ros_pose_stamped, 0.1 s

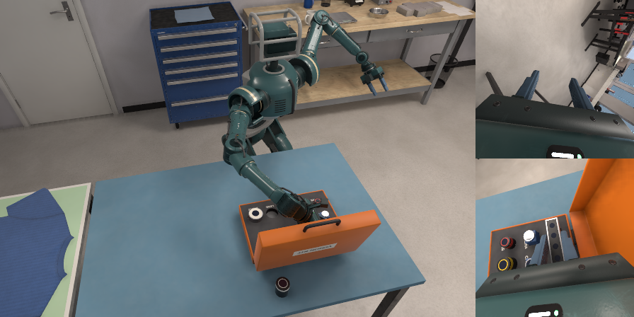R 621 -404 907, 40 59 -70, 83 -55 1, 25. L 356 523 918, 70 0 -71, 71 -1 70, 60. Base. Camera 882 -1074 1857, -52 50 -69, 71 70 -3
right_pose: {position: {x: 0.6208, y: -0.4037, z: 0.9075}, orientation: {x: -0.812, y: -0.438, z: -0.341, w: 0.181}}
right_gripper: {position: 0.0254}
left_pose: {position: {x: 0.3564, y: 0.5234, z: 0.9179}, orientation: {x: 0.656, y: 0.652, z: 0.269, w: 0.270}}
left_gripper: {position: 0.0596}
base: {forward: 0.0000, left: 0.0000, turn_left: 0.000}

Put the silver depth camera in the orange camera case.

right_pose: {position: {x: 0.6211, y: -0.4038, z: 0.8981}, orientation: {x: -0.812, y: -0.438, z: -0.341, w: 0.181}}
right_gripper: {position: 0.0176}
left_pose: {position: {x: 0.3565, y: 0.5234, z: 0.9180}, orientation: {x: 0.656, y: 0.651, z: 0.270, w: 0.271}}
